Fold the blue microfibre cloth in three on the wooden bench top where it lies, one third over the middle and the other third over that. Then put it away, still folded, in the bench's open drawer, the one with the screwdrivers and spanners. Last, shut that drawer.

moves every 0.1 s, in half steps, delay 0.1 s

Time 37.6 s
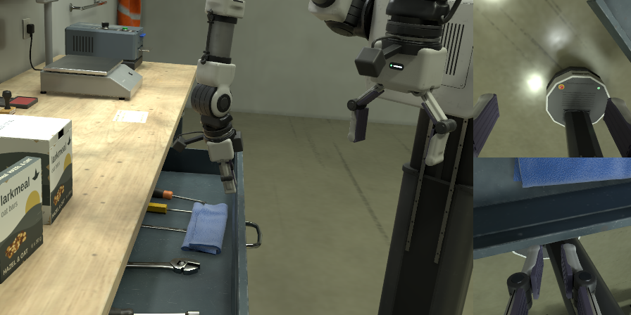C518 R506617555524594523502476597005e503488557 L551549419500600500429500571096e604466472

R586520504491498508500
R557516506494500506500
R537514504495500503500
R534516503494500501500
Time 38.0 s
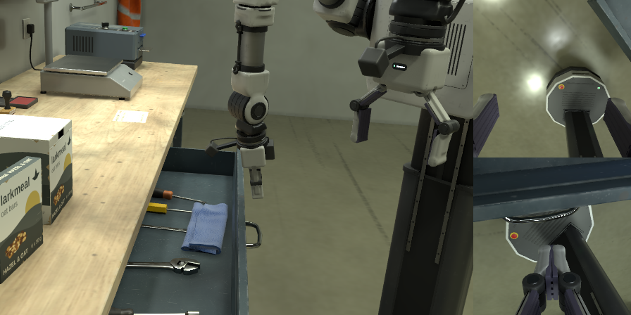C518 R520620555519596519501480598000e514489546 L552549419500600500429500571096e604466472

R536516502494500501500
R537516504495500503500
R540528504
R544544504
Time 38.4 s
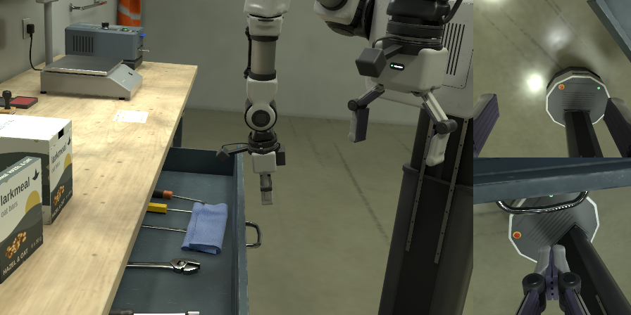C518 R526624555517597516502483599000e519492541 L551550419500600500429500571096e604466472

R544558504498500501500
R535570505
R520578507
R497574507
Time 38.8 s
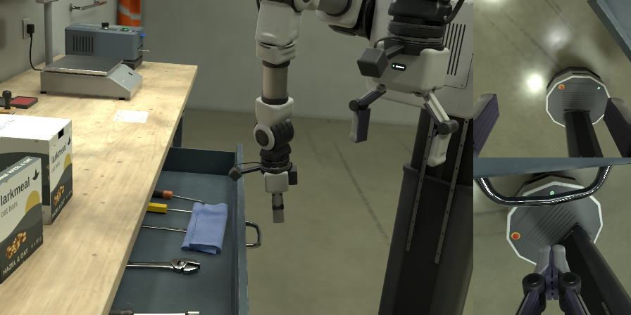C518 R534634555516597516501483599000e523504535 L552550419500600500429500571096e604466472

R476560507
R468536505
R467516503
R469504502
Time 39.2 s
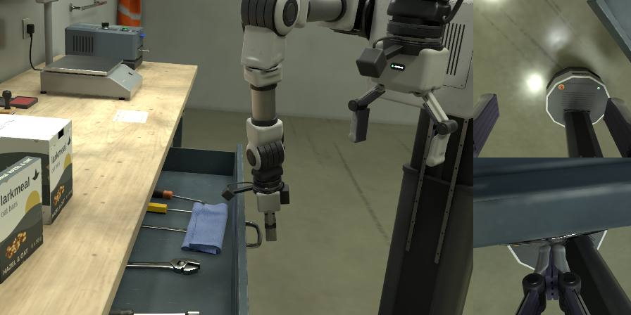C518 R530647556516597515502484599000e517516538 L551550419500600500429500571096e604466472

R465502504500498504500
R446502504501498513500
R426506504503496524500
R413508505501496532500 Le495512496
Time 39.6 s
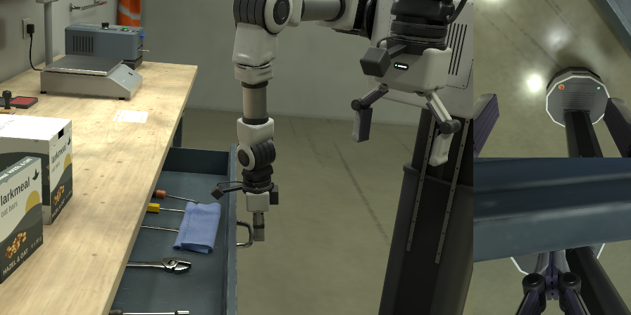C518 R522647556511598516501484599000e512516541 L552549419500600500429500571096e604466471

R411508506497494539500
R414506504493494544500
R415508502492494545500
R424504506494494541500
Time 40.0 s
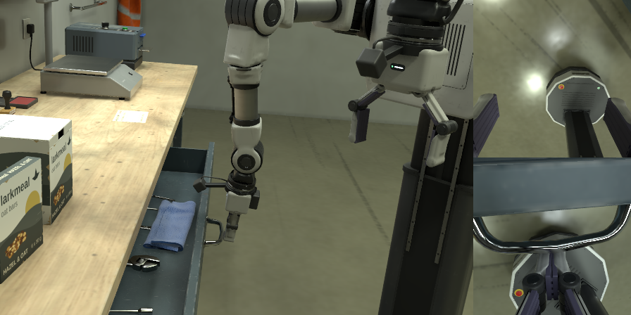C518 R504649556486598515502485599000e509517544 L551550419500600500429500571096e604466472

R425502503492494542500
R425502503491494543500
R425504503490496541500
R420504503491498540500
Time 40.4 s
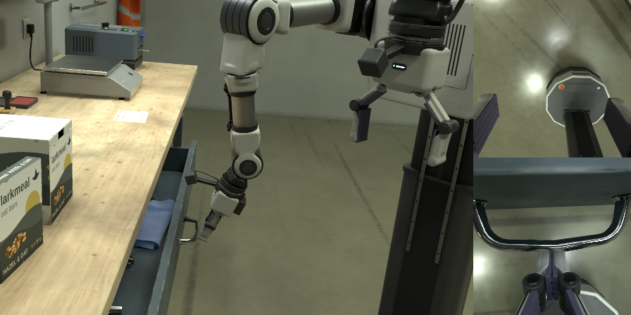C518 R490650557459591509501491600000e507522546 L552550419500600500429500571096e604466472

R416504503492498537500
R412502501491498536500
R418500502492498533500
R429500502493500527500
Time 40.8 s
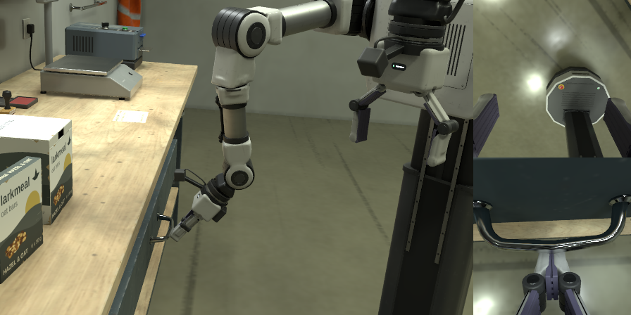C518 R473651557437578503501497600000e503530550 L551550419500600500429500571096e604466472

R444498503496500516500
R456498501
R461498500499500503500
R463496501
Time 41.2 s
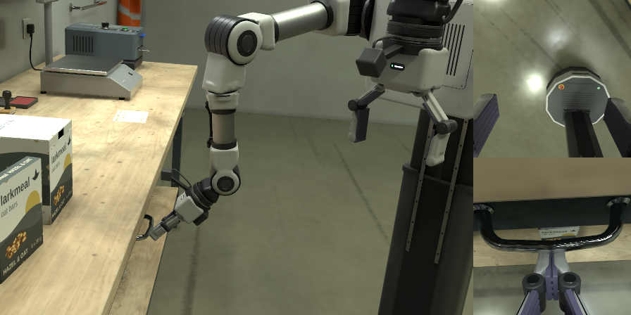C518 R462652557430571501501499600000e500534555 L551550419500600500429500571096e604466472

R469496502
hold
hold
hold
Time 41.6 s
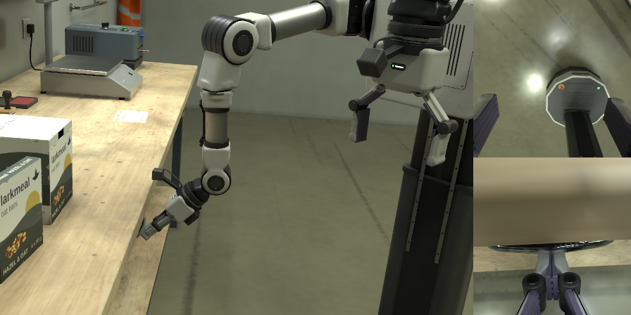C518 R457652557430571502502499600000e498535558 L551550419500600500429500571096e604466472

hold
R518494499498500501540
R541490499498500501540
R568478501500500496540
R578464502502500492540
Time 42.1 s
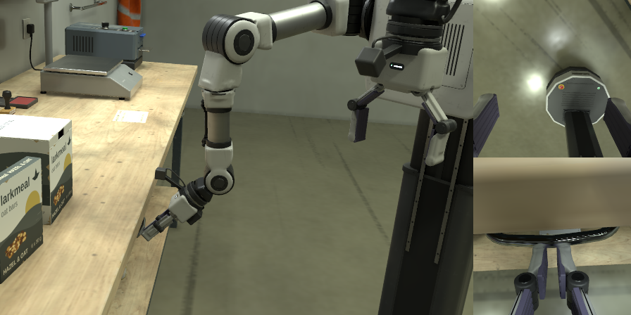C518 R460651557430571501502500600021e499534556 L551549419500600500429500571096e604466472

R579448500502500487540
R574438500501500486540
R568434501500500484539 L501498502
R562438503500500484500
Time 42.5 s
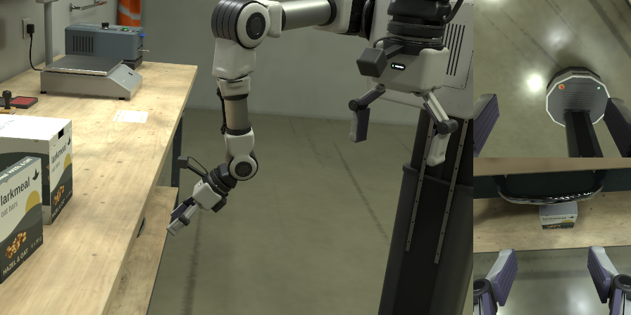C518 R475642557435576501501500600081e503523550 L551550419500600500429500571096e604466472

R552450502501500486500
R538462501501500490500
R522480501
R510492501
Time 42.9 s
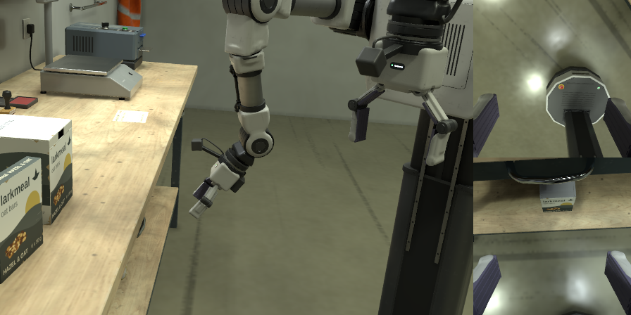C518 R485632557442581501501500600096e508510546 L551549419500600500429500571096e604466472

hold
hold
hold
L504498502
